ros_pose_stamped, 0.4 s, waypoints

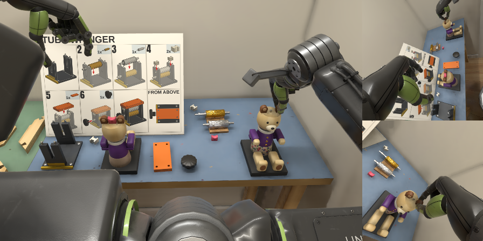R 421 -470 164, 8 -22 -97, 100 3 8, 0, tips 16 35 124, 16 56 126, 7 45 63, -10 43 56, -22 42 51. L 389 1 321, 0 0 -100, -57 82 0, 43, tips 15 -7 124, 15 -86 125, 6 -43 74, -10 -41 65, -21 -39 60. Camera -109 -205 546, 78 -3 -62, -4 -100 0
right_pose: {position: {x: 0.4210, y: -0.4696, z: 0.1642}, orientation: {x: 0.695, y: 0.709, z: -0.050, w: 0.109}}
right_gripper: {position: 0.0001}
right_thumb: {thumb_x: 0.0157, thumb_y: 0.0352, thumb_z: 0.1244}
right_index: {index_x: 0.0163, index_y: 0.0558, index_z: 0.1256}
right_middle: {middle_x: 0.0065, middle_y: 0.0449, middle_z: 0.0626}
right_ring: {ring_x: -0.0100, ring_y: 0.0432, ring_z: 0.0560}
right_little: {little_x: -0.0220, little_y: 0.0422, little_z: 0.0508}
left_pose: {position: {x: 0.3891, y: 0.0014, z: 0.3209}, orientation: {x: -0.299, y: 0.954, z: -0.002, w: 0.001}}
left_gripper: {position: 0.0427}
left_thumb: {thumb_x: 0.0150, thumb_y: -0.0072, thumb_z: 0.1243}
left_index: {index_x: 0.0150, index_y: -0.0864, index_z: 0.1254}
left_middle: {middle_x: 0.0062, middle_y: -0.0433, middle_z: 0.0742}
left_ring: {ring_x: -0.0097, ring_y: -0.0407, ring_z: 0.0654}
left_little: {little_x: -0.0214, little_y: -0.0388, little_z: 0.0596}

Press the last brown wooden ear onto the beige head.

right_pose: {position: {x: 0.4206, y: -0.4697, z: 0.1617}, orientation: {x: 0.695, y: 0.709, z: -0.051, w: 0.109}}
right_gripper: {position: 0.0000}
right_thumb: {thumb_x: 0.0173, thumb_y: 0.0494, thumb_z: 0.1195}
right_index: {index_x: 0.0189, index_y: 0.0406, index_z: 0.1199}
right_middle: {middle_x: 0.0065, middle_y: 0.0451, middle_z: 0.0632}
right_ring: {ring_x: -0.0102, ring_y: 0.0426, ring_z: 0.0558}
right_little: {little_x: -0.0216, little_y: 0.0422, little_z: 0.0507}
left_pose: {position: {x: 0.3890, y: 0.0014, z: 0.3209}, orientation: {x: -0.299, y: 0.954, z: -0.002, w: 0.001}}
left_gripper: {position: 0.0429}
left_thumb: {thumb_x: 0.0150, thumb_y: -0.0066, thumb_z: 0.1243}
left_index: {index_x: 0.0150, index_y: -0.0870, index_z: 0.1254}
left_middle: {middle_x: 0.0062, middle_y: -0.0436, middle_z: 0.0739}
left_ring: {ring_x: -0.0098, ring_y: -0.0407, ring_z: 0.0655}
left_little: {little_x: -0.0210, little_y: -0.0393, little_z: 0.0592}
